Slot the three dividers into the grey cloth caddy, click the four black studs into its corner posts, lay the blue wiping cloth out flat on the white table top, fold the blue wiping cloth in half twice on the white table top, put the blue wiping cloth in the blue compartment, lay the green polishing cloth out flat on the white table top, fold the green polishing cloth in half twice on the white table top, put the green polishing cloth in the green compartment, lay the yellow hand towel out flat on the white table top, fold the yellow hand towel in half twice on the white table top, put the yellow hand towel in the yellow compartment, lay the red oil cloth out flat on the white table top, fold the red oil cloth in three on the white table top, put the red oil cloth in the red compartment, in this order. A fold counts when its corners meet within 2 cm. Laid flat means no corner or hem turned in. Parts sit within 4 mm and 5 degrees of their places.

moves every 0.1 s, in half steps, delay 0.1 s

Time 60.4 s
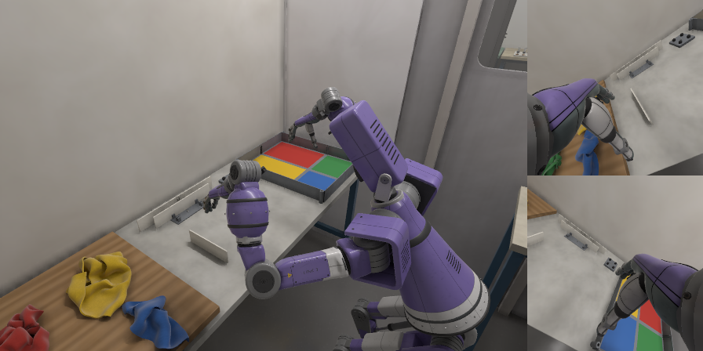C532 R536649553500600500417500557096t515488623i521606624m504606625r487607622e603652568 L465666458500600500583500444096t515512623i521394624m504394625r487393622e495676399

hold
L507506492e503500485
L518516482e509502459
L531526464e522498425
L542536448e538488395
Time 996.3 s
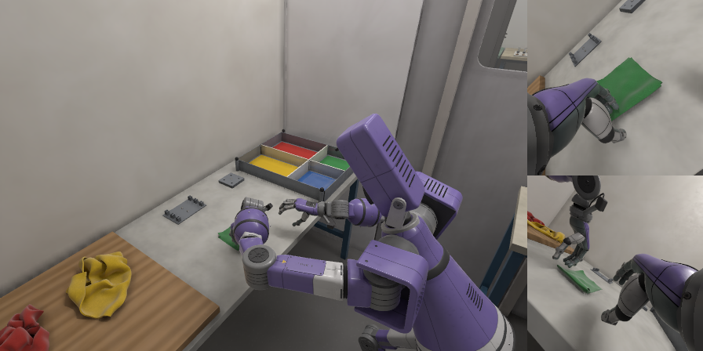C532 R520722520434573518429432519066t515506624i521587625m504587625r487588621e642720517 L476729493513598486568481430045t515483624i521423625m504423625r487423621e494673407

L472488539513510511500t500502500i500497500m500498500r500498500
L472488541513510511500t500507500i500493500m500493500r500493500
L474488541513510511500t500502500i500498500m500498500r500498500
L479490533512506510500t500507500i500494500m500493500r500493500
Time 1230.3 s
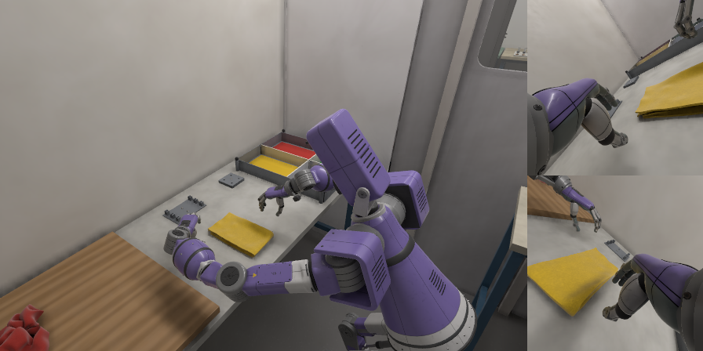C532 R501715522485599504407484534053t515513625i521580625m504583625r487581622e596690551 L426722502502586552496552415059t515490624i521416626m504416625r487415622e476690409

R479506462489502470500i500497500m500495500
R479508460489502470500m500499500r500495500e428484479
R479510462489502470500t500508499i500495500m500498500
R478512464490502474500t500503500i500497500m500496500
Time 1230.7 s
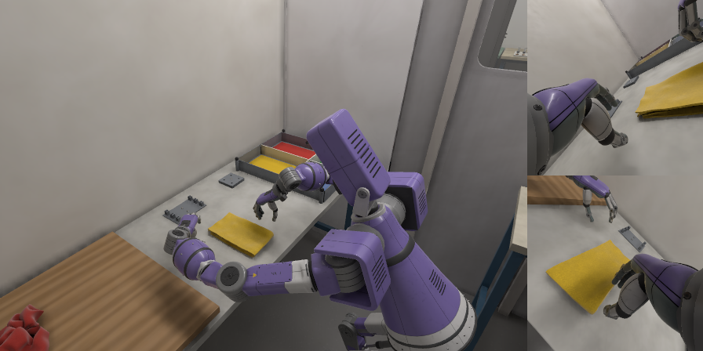C532 R497717513509600497407509535046t515517625i521577625m504578625r487576622e579687547 L426722502502586552496552415059t515490624i521416626m504416625r487415622e476690409

R483522469494500483500t500505499i500497500m500497500
R488530472t500498500i500501500
R492532475i500501500m500499500
R493530479
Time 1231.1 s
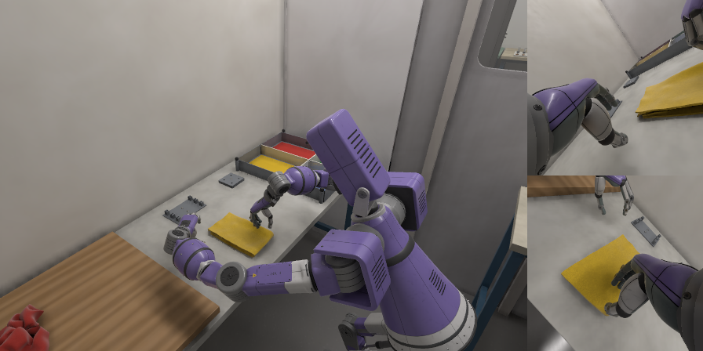C532 R494722506520598493409521535039t515521624i521574625m504575625r487575622e570688542 L426722502502586552496552415059t515490624i521416626m504416625r487415622e476690409

R497526486
R499520494
R500516498
R500516500
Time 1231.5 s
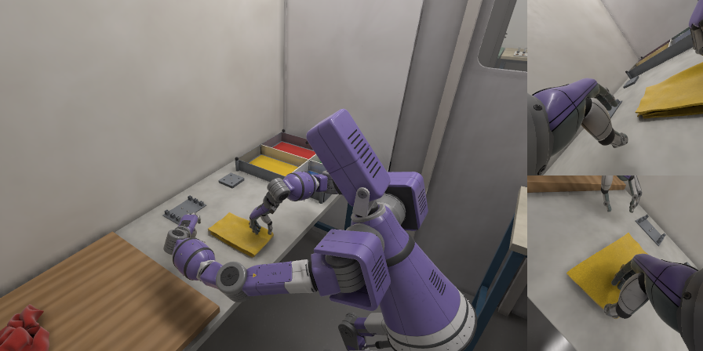C532 R494727504519598493408520535040t515519624i521575625m504574625r487575622e569691540 L426722502502585552496552415059t515490624i521416626m504416625r487415622e476690409

R500514502
R500510502
R500506500
R500502500
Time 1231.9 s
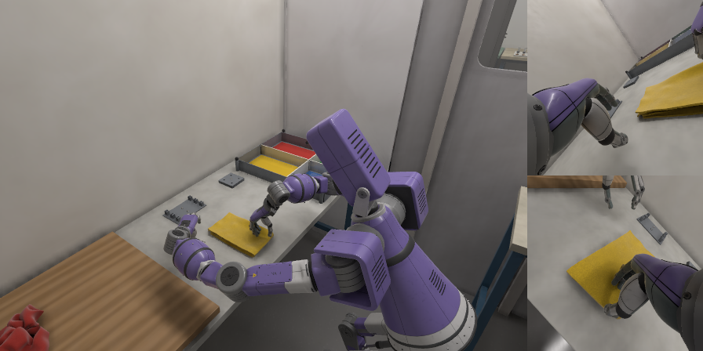C532 R494730504519598493408520535040t515519624i521575625m504574625r487575622e569692540 L426722502502585552496552415059t515490624i521416626m504416625r487415622e476690409

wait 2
R502500498
R503500495
R505500495
R507500494
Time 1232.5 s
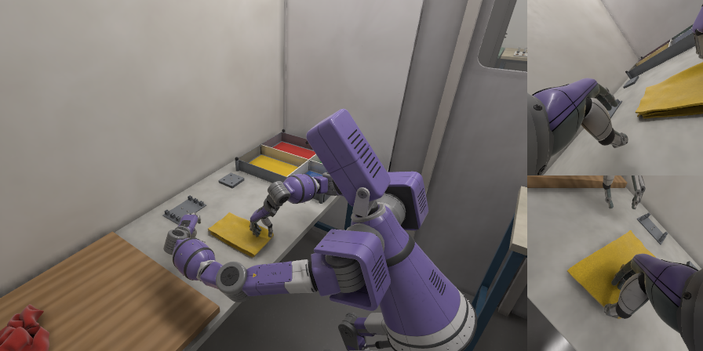C532 R494730504519598493408520535040t515519624i521575625m504574625r487575622e569693540 L426722502502585552496552415059t515490624i521416626m504416625r487415622e476690409

R507500494
R507500494
R507500492
R507502492
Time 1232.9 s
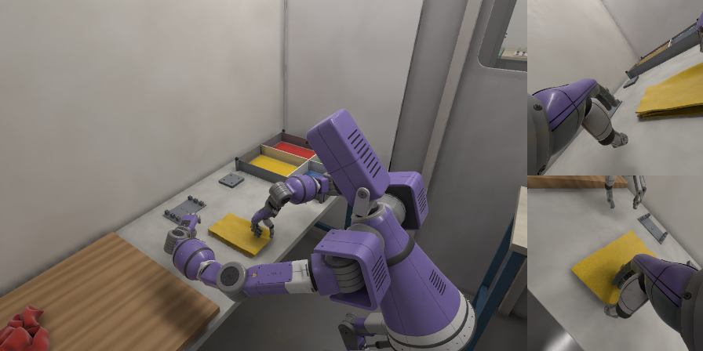C532 R496730502519598493408520535040t515519624i521575625m504574625r487575622e570693540 L426722502502585552496552415059t515490624i521416626m504416625r487415622e476690409

R505502493
R505502495
R505500495e503494503
R505500497
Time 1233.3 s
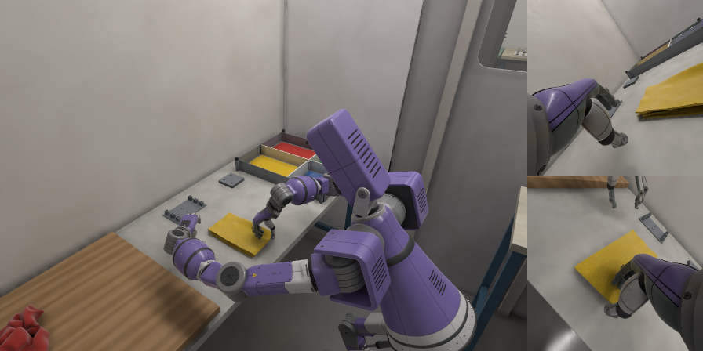C532 R497730501519598493408520535040t515519624i521575625m504574625r487575622e570693540 L426722502502585552496552415059t515490624i521416626m504416625r487415622e476690409

R507498494
R507500494
R507500494
R507502494
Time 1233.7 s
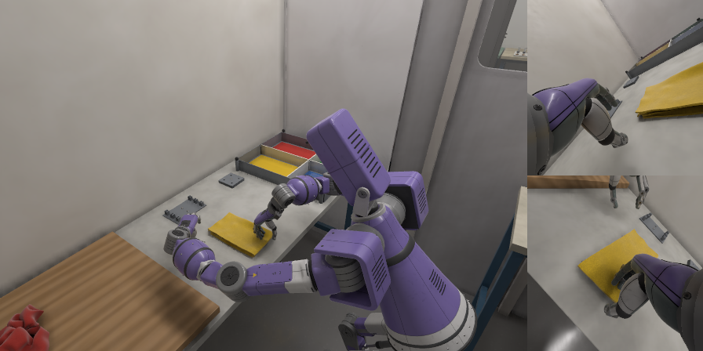C532 R498730500519598493408520535040t515519624i521575625m504574625r487575622e570693540 L426722502502585552496552415059t515490624i521416626m504416625r487415622e476690409

R505502495
R503502497
hold
hold
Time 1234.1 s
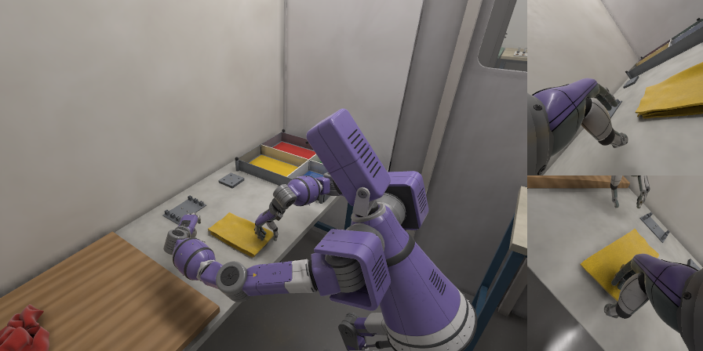C532 R499730499519598493408520535040t515519624i521575625m504574625r487575622e571693540 L426722502502585552496552415059t515490624i521416626m504416625r487415622e476690409

hold
R500502500
hold
R500504500
R500506500
hold
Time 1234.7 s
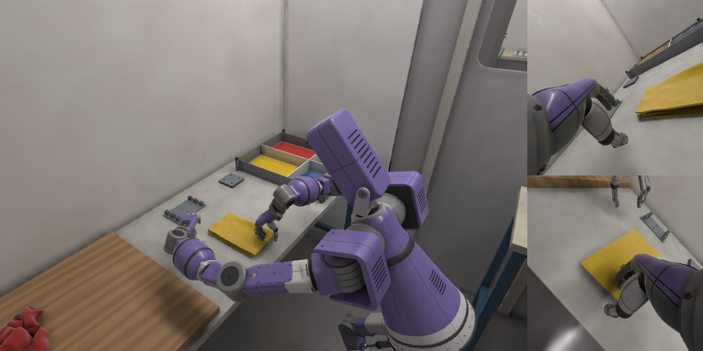C532 R499731499519598493408520535040t515519624i521575625m504574625r487575622e571693540 L426722502502585552496552415059t515490624i521416626m504416625r487415622e476690409

R503502497
R505500497
R505500497
R505498497
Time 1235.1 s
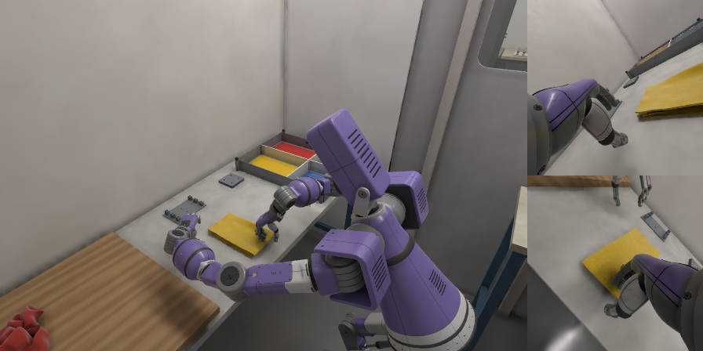C532 R500732498519598493408520535040t515519624i521575625m504574625r487575622e571694540 L426722502502585552496552415059t515490624i521416626m504416625r487415622e476690409

R505498497
R505500497
R505502495
R505500495
